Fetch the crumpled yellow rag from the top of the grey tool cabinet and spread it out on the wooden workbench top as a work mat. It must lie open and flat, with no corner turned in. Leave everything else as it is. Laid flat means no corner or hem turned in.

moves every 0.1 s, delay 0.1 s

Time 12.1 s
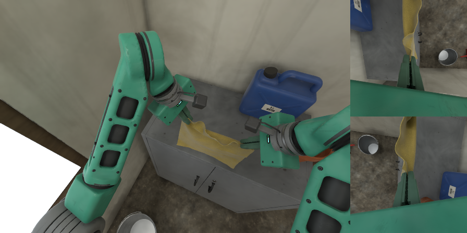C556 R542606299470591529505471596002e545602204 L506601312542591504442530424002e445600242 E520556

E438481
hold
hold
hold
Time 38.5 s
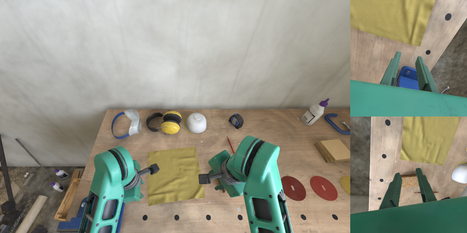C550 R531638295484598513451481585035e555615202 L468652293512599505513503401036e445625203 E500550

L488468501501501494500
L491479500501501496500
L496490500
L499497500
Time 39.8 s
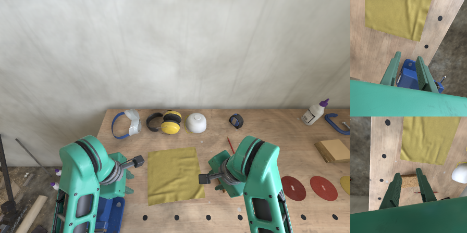C550 R531638295484598513451481585035e555615202 L463640293519598507512504401036e443621205 E500550

done
